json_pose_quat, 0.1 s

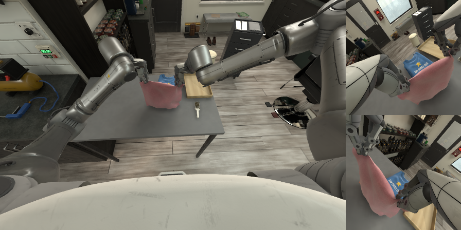R 625 -61 230, -3 8 -100, 96 29 0, 0, tips 17 40 135, 29 54 136, 7 57 137, -11 52 132. L 629 118 259, -3 -9 -100, -97 24 0, 0, tips 17 -42 135, 25 -50 134, 7 -55 137, -11 -51 132. Base. Camera 127 -4 683, 54 -3 -84, -5 -100 0
{"right": {"position": [0.625, -0.061, 0.230], "rotation": [0.035, -0.594, -0.803, -0.026], "gripper": 0.000, "thumb": [0.017, 0.040, 0.135], "index": [0.029, 0.054, 0.136], "middle": [0.007, 0.057, 0.137], "ring": [-0.011, 0.052, 0.132]}, "left": {"position": [0.629, 0.118, 0.259], "rotation": [0.036, 0.614, -0.788, 0.026], "gripper": 0.000, "thumb": [0.017, -0.042, 0.135], "index": [0.025, -0.050, 0.134], "middle": [0.007, -0.055, 0.137], "ring": [-0.011, -0.051, 0.132]}, "base": [0.000, 0.000, 0.000]}

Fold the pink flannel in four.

{"right": {"position": [0.610, -0.051, 0.219], "thumb": [0.020, 0.067, 0.124], "index": [0.022, 0.040, 0.130], "middle": [0.006, 0.047, 0.131], "ring": [-0.011, 0.052, 0.131]}, "left": {"position": [0.616, 0.129, 0.242], "rotation": [0.036, 0.614, -0.788, 0.027], "thumb": [0.018, -0.054, 0.131], "index": [0.023, -0.045, 0.132], "middle": [0.006, -0.047, 0.133], "ring": [-0.011, -0.052, 0.132]}}
